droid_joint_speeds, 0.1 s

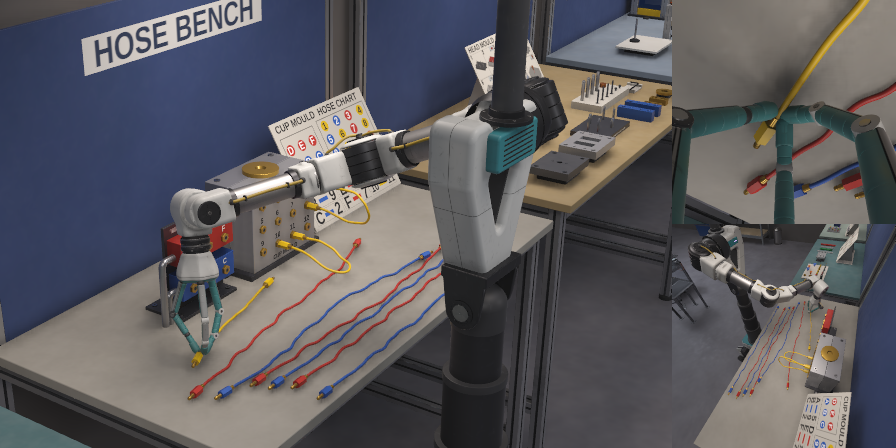R joints 64 0 -84 65 80 -80 -140, 541 164 25, -21 18 -96, -91 -40 12, 1, tips 0 -13 198, 2 2 199, -4 3 196. Torso joints 500. Base. Camera -831 1565 1159, 54 -74 -40, -80 -60 0

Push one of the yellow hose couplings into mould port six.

[-0.06, -0.16, -0.03, -0.17, -0.05, 0.06, -0.01, 0.74, 0.000, 0.020, -0.010, -0.020, -0.010, -0.020, 0.020, -0.021, -0.020, 0.000, 0.000, 0.000, 0.00]
